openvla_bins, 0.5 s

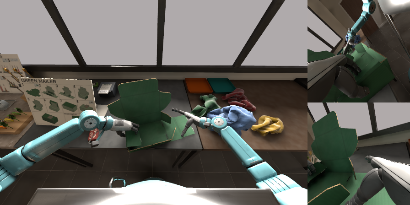R 138 132 625, -82 52 25, -26 -72 64, 96, tips 17 -29 116, 27 145 94, 4 153 102. L -129 171 562, 14 62 77, -95 29 -6, 48, tips 15 -15 124, 21 -78 125, 5 -78 125. Base. Head 0 49. Camera 1453, 0 -66 -75

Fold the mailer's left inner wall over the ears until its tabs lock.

114 140 124 125 97 136 255 128 128 128 128 128 128 128 128 128 128 128 128 128 128 128 120 128 128 128 128 128 128 127 128 128 128 128 128 128 128
